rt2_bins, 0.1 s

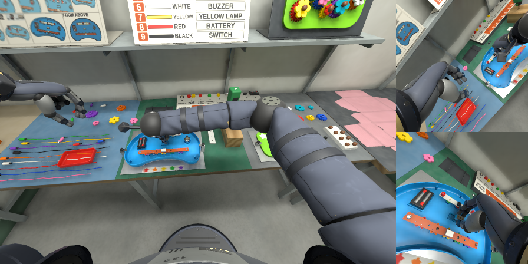R 503 145 63, -1 0 -100, 100 3 -1, 9, tips 14 35 125, 23 59 126, 6 60 125, -10 42 57, -22 41 52. L 420 361 266, 0 0 -100, -97 24 0, 20, tips 15 -30 125, 24 -64 125, 6 -64 126, -10 -40 66, -22 -39 60. Base. Head 0 49. Camera 129 1 537, 66 0 -75, 0 -100 0

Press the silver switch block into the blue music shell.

0 129 130 125 127 127 131 255 128 128 128 128 128 128 128 128 128 128 128 128 128 128 128 128 128 128 128 128 128 202 128 128 128 128 128 128 128 128 128 128 128 128 128 128 128 128 128 128 128 128
